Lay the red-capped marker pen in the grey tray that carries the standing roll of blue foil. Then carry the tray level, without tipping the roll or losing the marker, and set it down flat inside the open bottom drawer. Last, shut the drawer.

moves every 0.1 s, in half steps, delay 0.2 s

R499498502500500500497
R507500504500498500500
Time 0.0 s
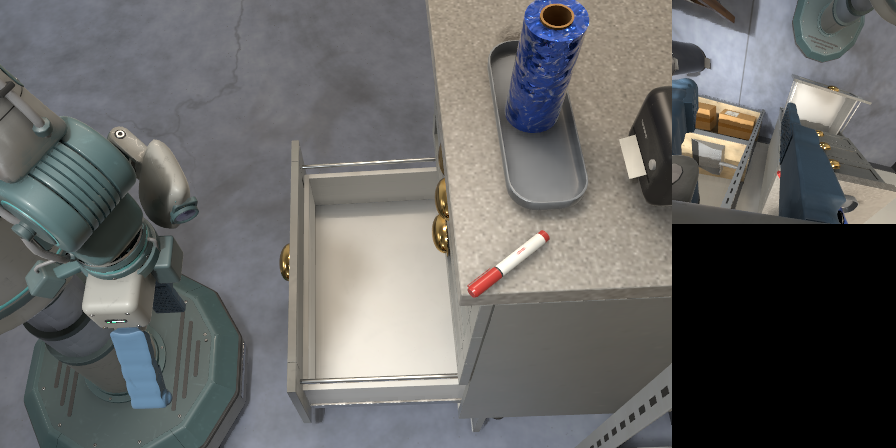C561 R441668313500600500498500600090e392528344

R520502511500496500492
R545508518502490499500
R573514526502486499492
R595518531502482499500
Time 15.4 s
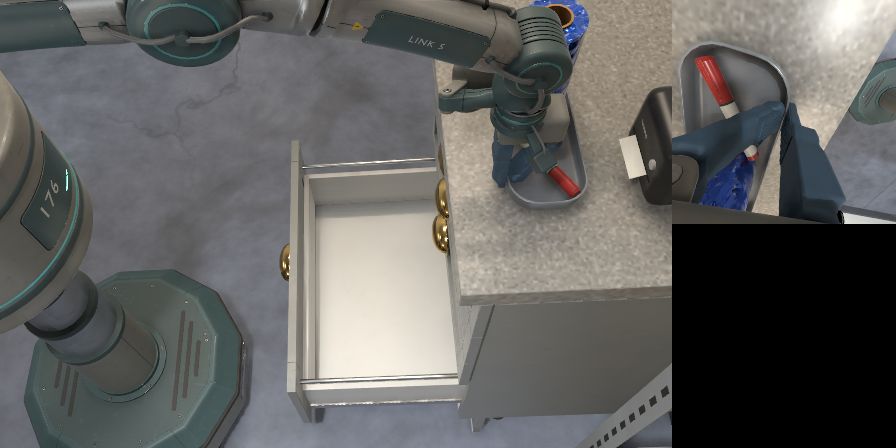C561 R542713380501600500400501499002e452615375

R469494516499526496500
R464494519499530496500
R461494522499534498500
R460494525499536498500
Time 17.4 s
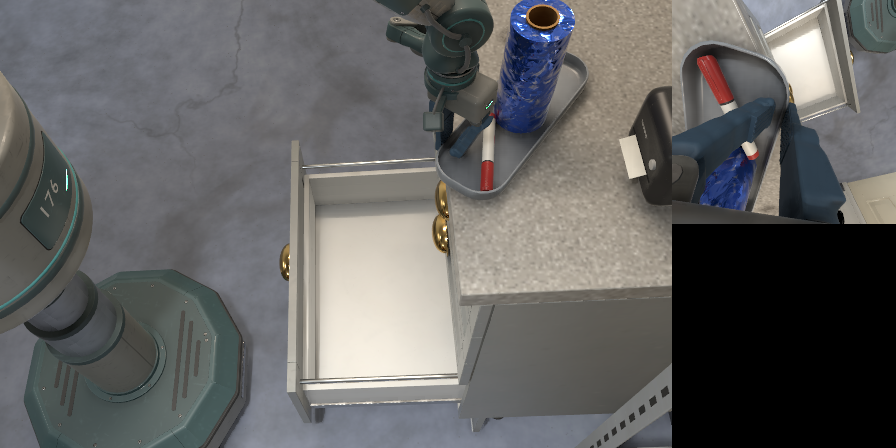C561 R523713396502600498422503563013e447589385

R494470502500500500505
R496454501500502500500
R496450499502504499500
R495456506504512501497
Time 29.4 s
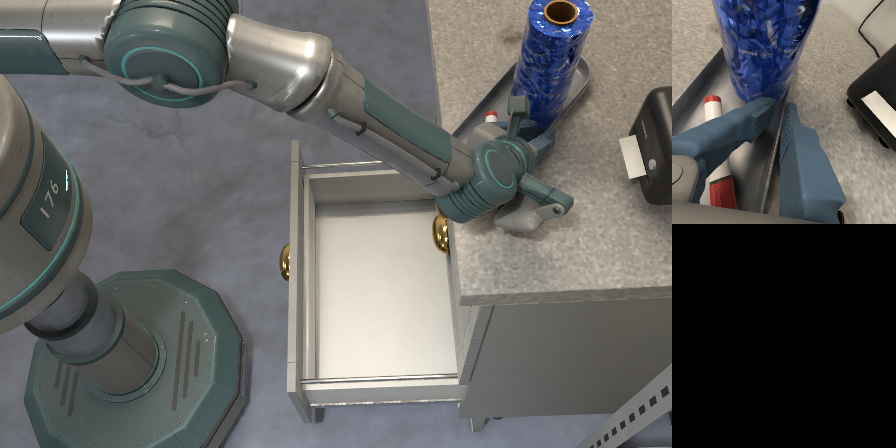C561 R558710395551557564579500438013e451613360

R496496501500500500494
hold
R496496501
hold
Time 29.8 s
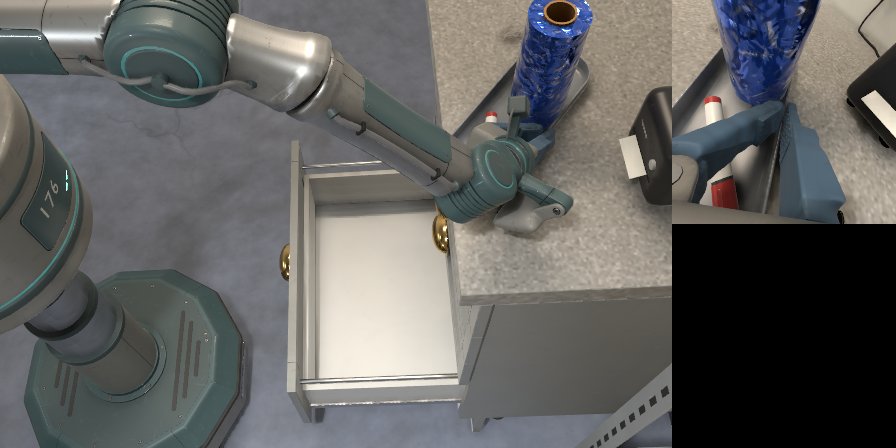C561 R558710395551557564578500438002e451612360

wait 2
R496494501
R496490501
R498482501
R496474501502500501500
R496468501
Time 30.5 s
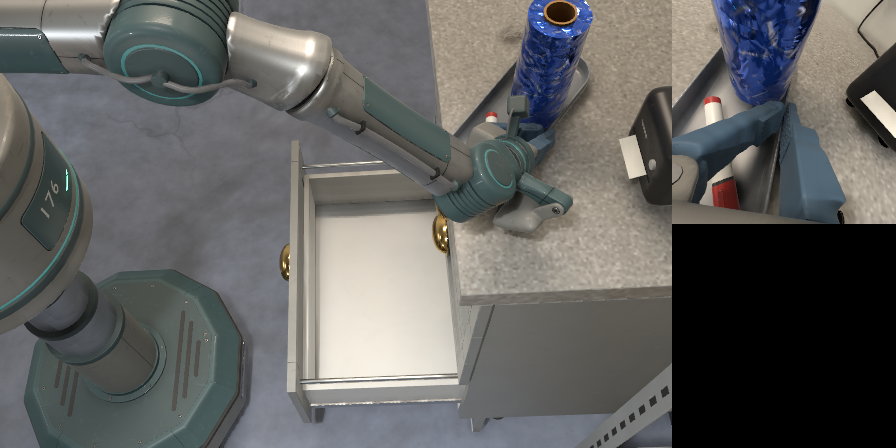C561 R558710395551557564578500438002e451612360

R496468501504500501500
R496472499505500503500
R498478499
R498484499506500500500
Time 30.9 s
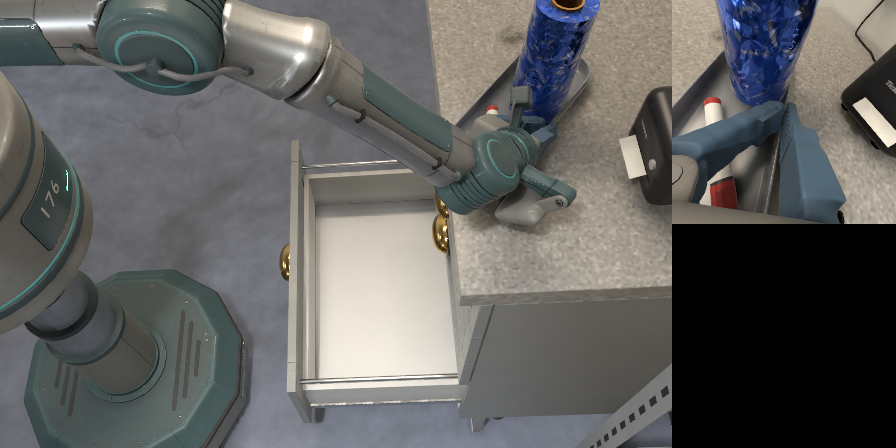C561 R558706395551558564578500438002e451608360

hold
hold
hold
hold
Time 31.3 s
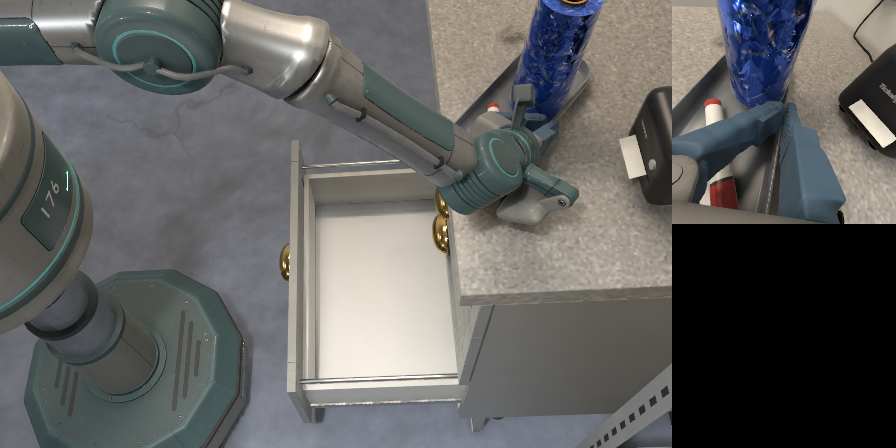C561 R558704395550557565578502438002e451608360

hold
R496492499
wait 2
R496490499504500499500
R496490499506500498500
R496490499509500495500
R496492499510500493500
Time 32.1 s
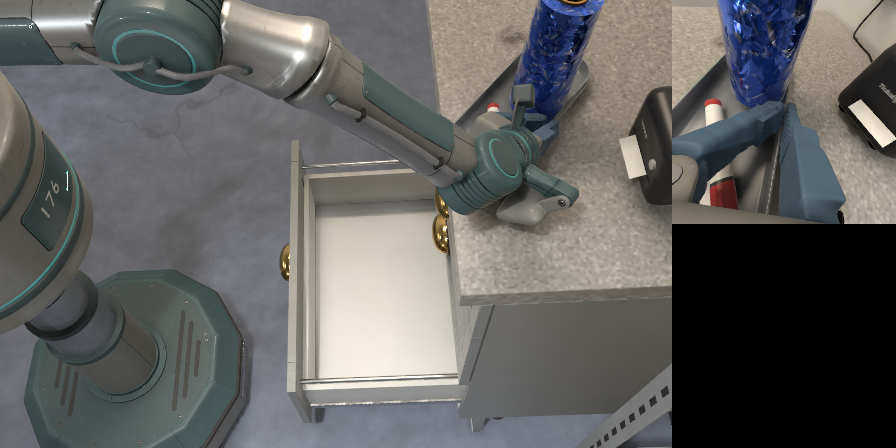C561 R558704395550557565578502438002e451607360

R496492501512500492500
R496492501512500492500
R497490503514500491500
R496488501514500491500
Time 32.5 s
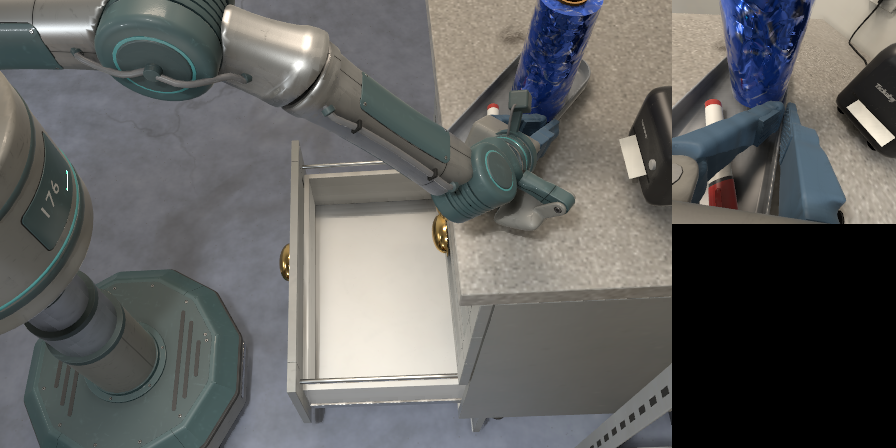C561 R558704395552552567578502438002e451609359

R498490501514500491500
R498490501515500493500
R496492501513500496500
R496490501510500497500
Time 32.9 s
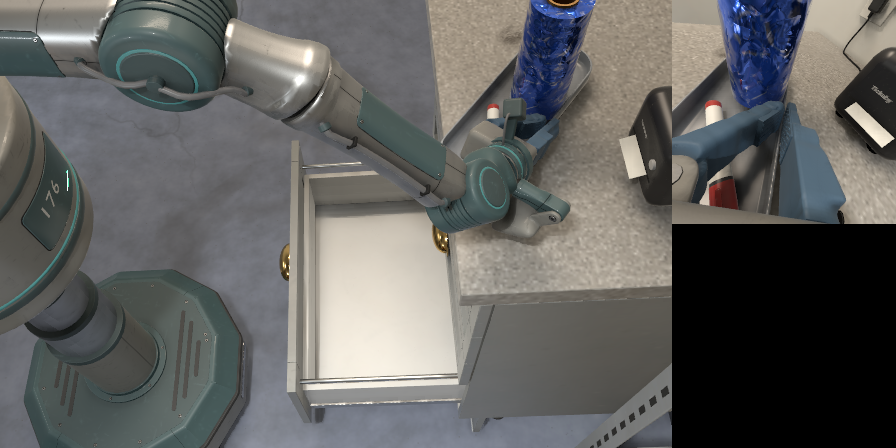C561 R558704395555546570578501438002e451611358

hold
hold
R490490503
R485490505
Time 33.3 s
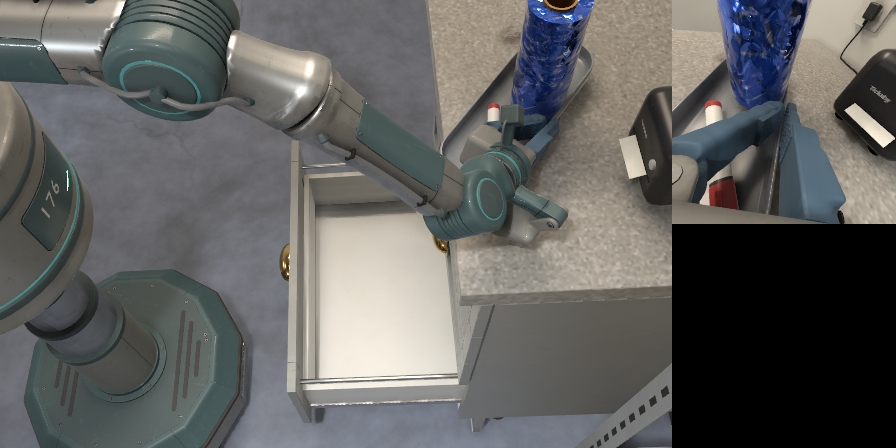C561 R559704396556541572579502438002e451613357

R474492510506498498500
R463492516
R450492522504496501500
R440490529504494501500
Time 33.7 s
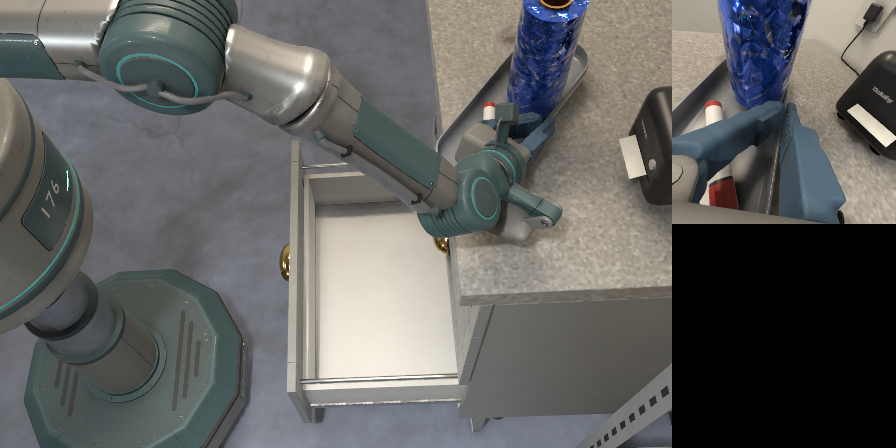C561 R556704396556541572579502438002e451611357

R427490535504492501500
R416492540504492501500
R408490543504492501500
R407492543506492500500
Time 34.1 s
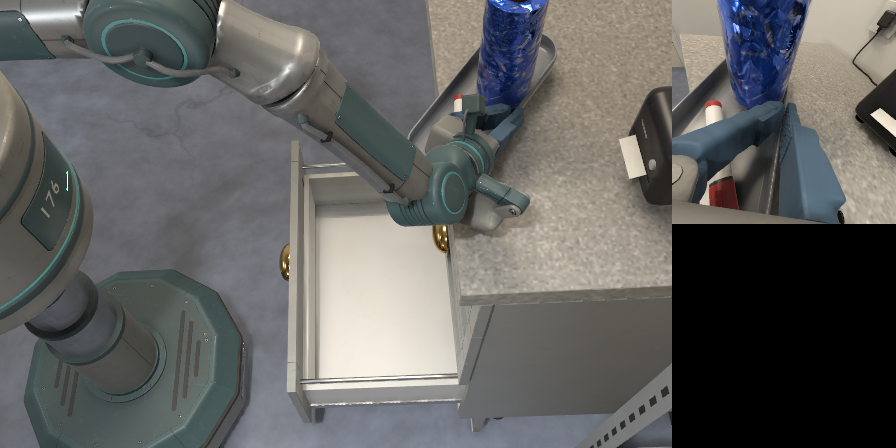C561 R545703402554541574581502441002e450602359

R407492543506492500500
R407494545504492501500
R409492545504492501500
R413492543504492501500
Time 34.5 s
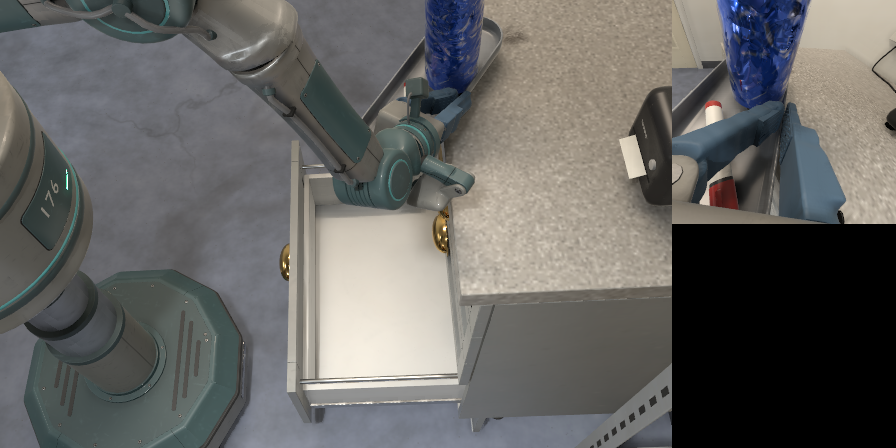C561 R526703410550540576583502444002e449593363

R421492537506492500500
R434494531
R446494523507496502500
R458494519505496503500
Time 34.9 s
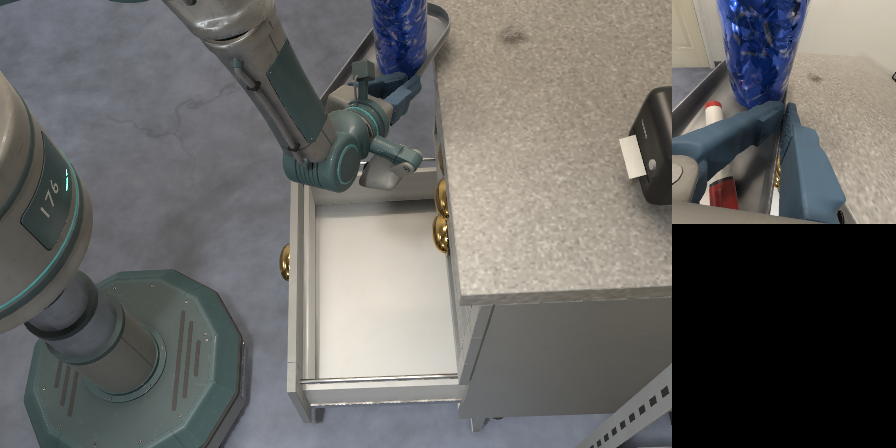C561 R509703418547541578586501448002e447586368

R470492511504496501500
R479492506
hold
hold
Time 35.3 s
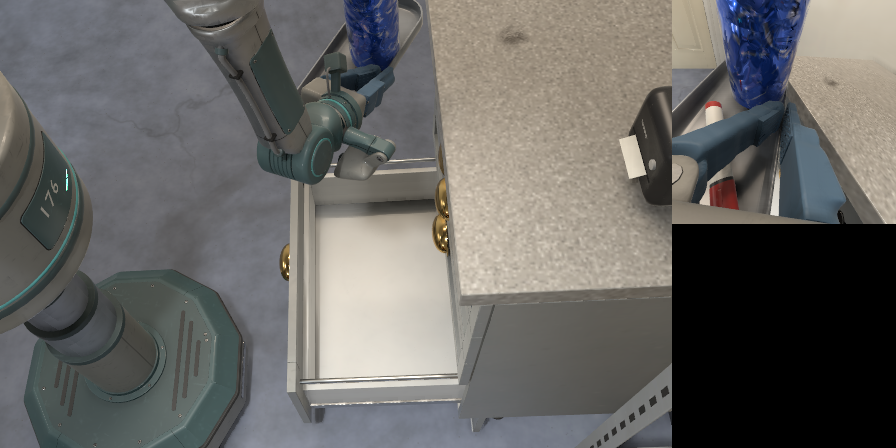C561 R501703422545541580587501450002e446584370

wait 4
R498494499
hold
hold
hold
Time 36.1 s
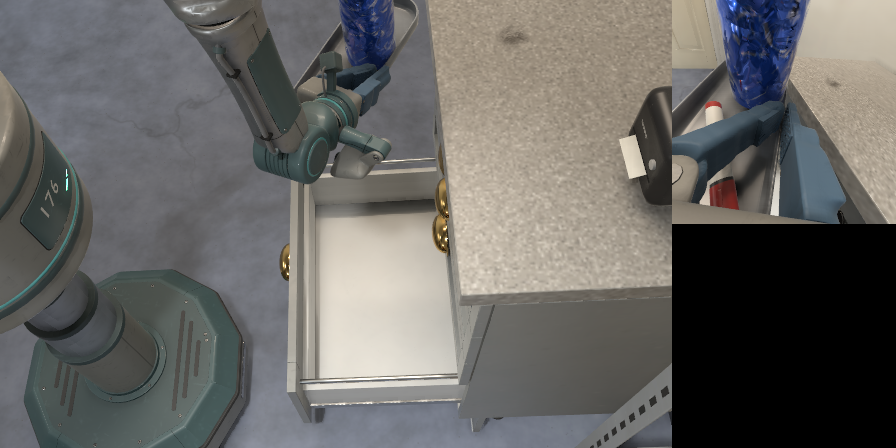C561 R500703423545541580587501451002e446584370

R498494499505500503500
R498498499e499508498
R498506499e502520499
R496518499e501526498
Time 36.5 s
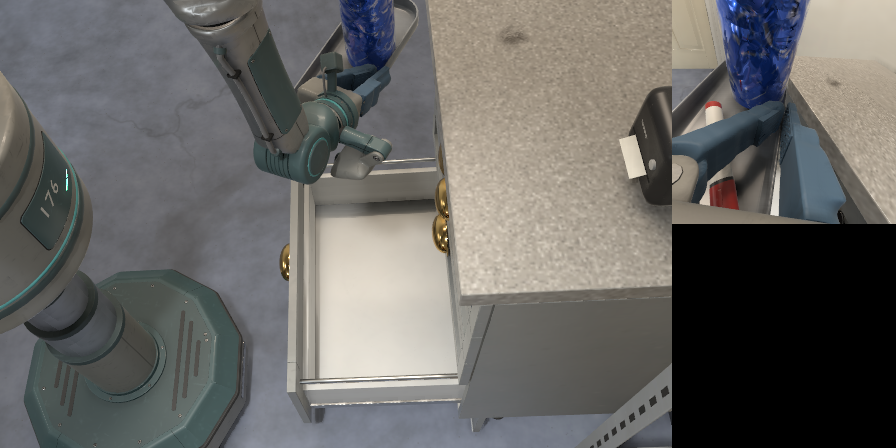C561 R500703423544541580587502451002e446584370

R498524499e501534498
R498532499e501542498
R498538499e501548498
R498544499e504556499
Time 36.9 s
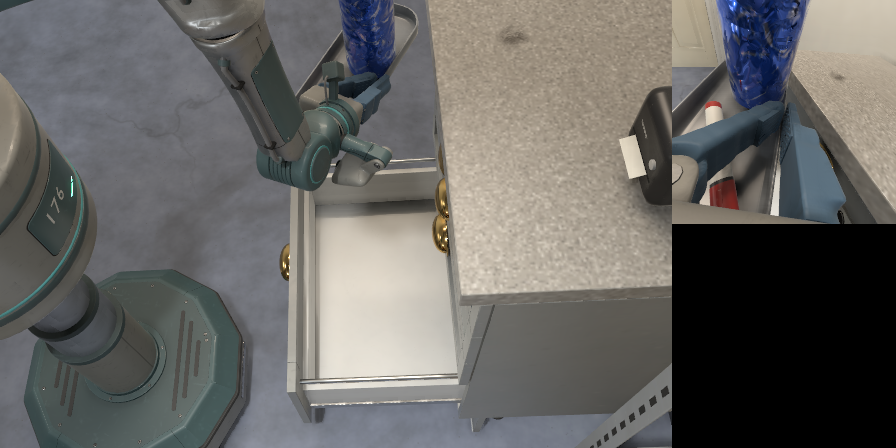C561 R500709423544541580587502451002e446589370

R498550499e504560499
R498546499e504556499
R498538499e501550498
R498534499e499546498
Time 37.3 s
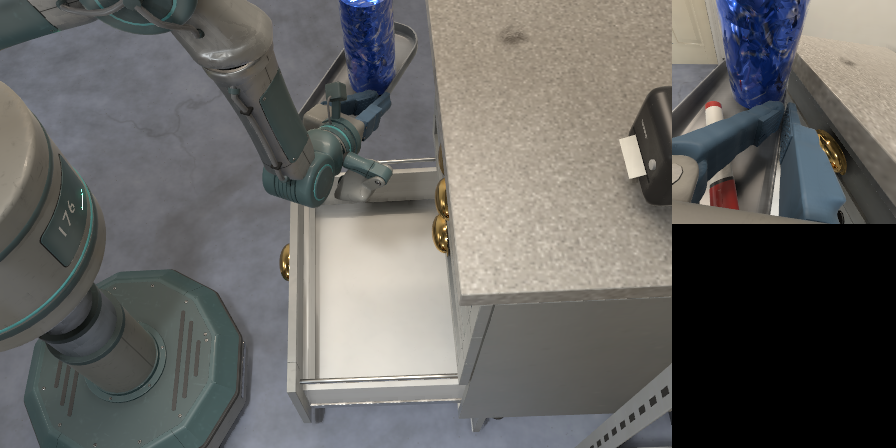C561 R500719423544541580587502451002e447599370

R498538499e501550498
R498542499e501552498
R498540499e501552498
R498540499e501550498
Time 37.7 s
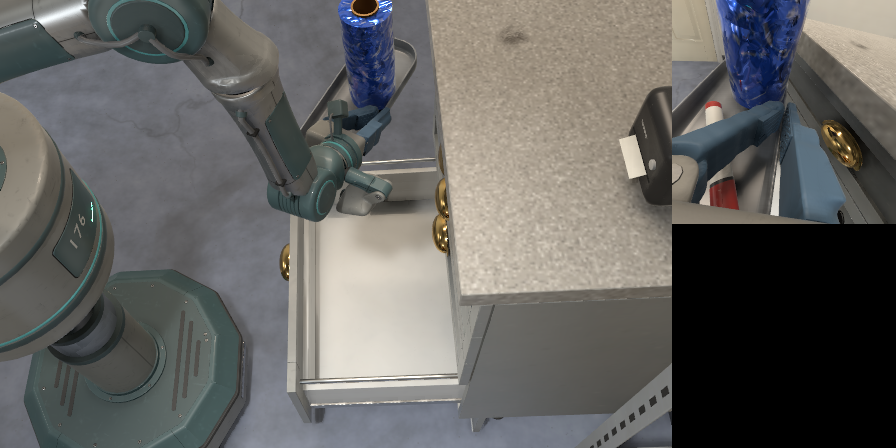C561 R500729423544541580587502451002e447609370

R498536499e501548498
R498534499e501546498
R498536499e501546498
R498538499e501548498
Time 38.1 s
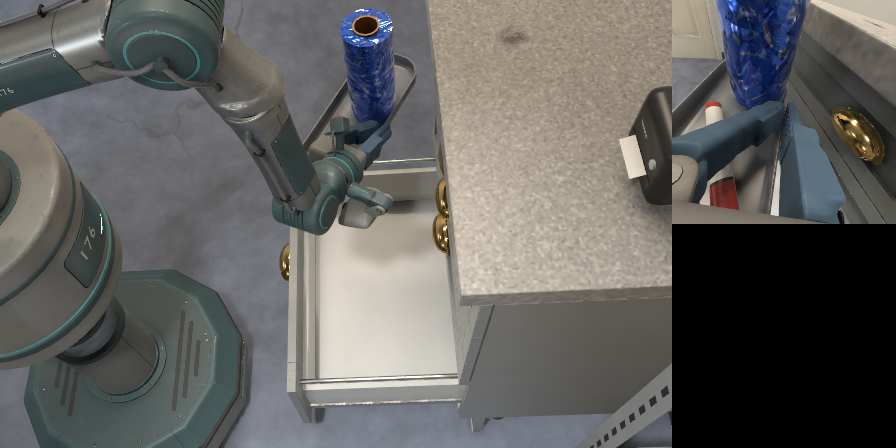C561 R500738423544541580587502451002e447619370

R498540499e501550498
R499536498e499546498
R498536499e499548498
R498542499e502552499
